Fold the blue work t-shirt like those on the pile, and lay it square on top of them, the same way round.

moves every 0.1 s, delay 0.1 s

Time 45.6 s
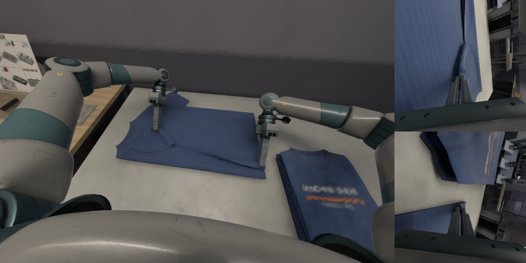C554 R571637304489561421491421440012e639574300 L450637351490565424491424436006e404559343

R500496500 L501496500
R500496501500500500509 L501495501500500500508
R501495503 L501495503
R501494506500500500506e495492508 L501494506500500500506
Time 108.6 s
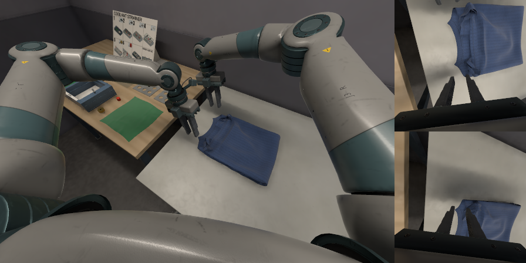C554 R529624380524596485581471448030e572532332 L500624335524596485581471448030e402547342

R520497482503501505495 L522497485504500505495
R521496481503501505500 L522497484504500505500
R522497480503500505496 L524498485504500505495
R522499481503500506500 L524499485503500505500
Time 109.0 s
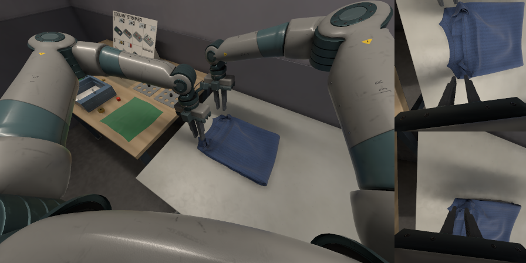C554 R536624374519598489582478447021e587527329 L508624330518598489582478447020e414544347

R521501483502500505495 L523501486503500505496
R521503484502500504500 L522503486502500504500
R521504485502500504496 L521505486502500504495
R521506485502500504500 L521506486502500503500
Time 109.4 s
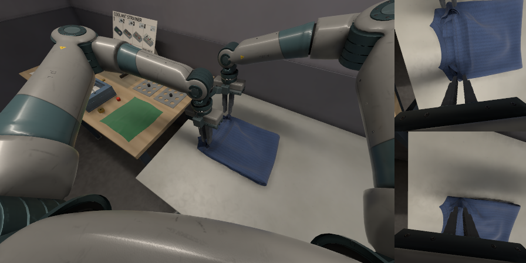C554 R543624369513599492583485447012e599526325 L515624325513599492583485447011e427542350

R521506485502500504500 L521506486503500503500
R519507487502500503500 L519507487503500503500
R515508489502500503500e519503492 L515509488502500503500
R509511493 L510513491
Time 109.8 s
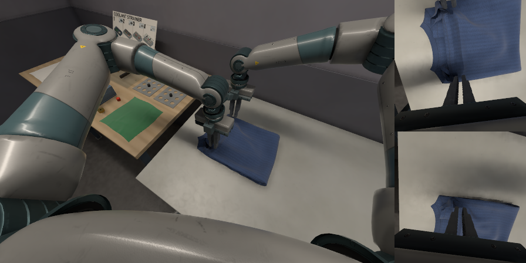C554 R550627364509600495584490446012e609527321 L522627321509599495584490446011e439543351

R504515496500500501503 L505516495501500501503e512509501
R500517498 L501518499e504510501
R498517500500500500494 L499517501500500500495
R496513502 L496514502
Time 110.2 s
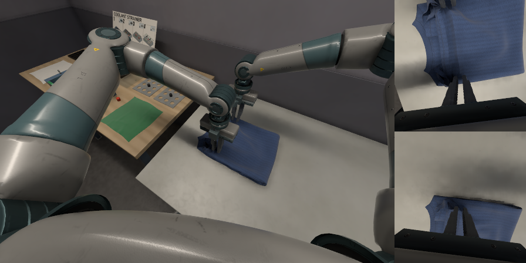C554 R552632363507600495584491446015e610529321 L524632320507600496584492446014e443545351

R493510503 L492510503
R490507505 L488506505
R488504507 L486504508
R487502508 L486502508
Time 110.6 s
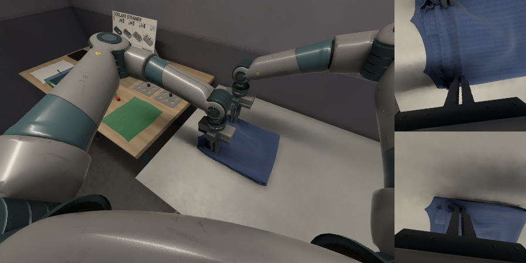C554 R550636365507600495584492446008e607532323 L522636321507600495584491446008e439547351

R486501508 L486502508
R486501508 L486502507
R485502508 L486502507
R486502509 L486502508
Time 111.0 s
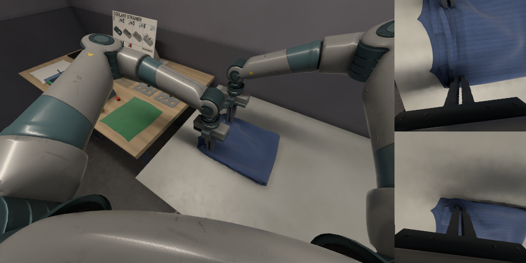C554 R545636368507600495584491446008e602533326 L517637324507600495584491446008e433548351

R485501508 L486501508
R486501508 L486501508
R486501507 L486501507
R487501508e482504507 L486501507
